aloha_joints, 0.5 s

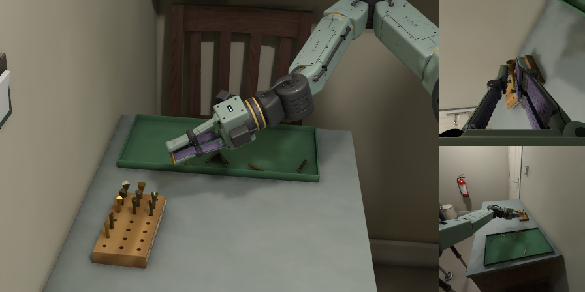R joints 68 104 -100 137 16 -45 -13, 772 66 109, 88 31 -36, -24 -37 -90, 11. Torso joints 600. Base. Camera 635 1270 790, 4 -87 -49, -100 -7 4
[1.191, 1.815, -1.742, 2.387, 0.276, -0.789, -0.221, 0.09, 0.600, 0.000, 0.000, 0.000]

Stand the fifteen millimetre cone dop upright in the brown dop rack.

[1.143, 1.788, -1.818, 2.341, -0.003, -0.712, -0.378, 0.00, 0.600, 0.000, 0.000, 0.000]
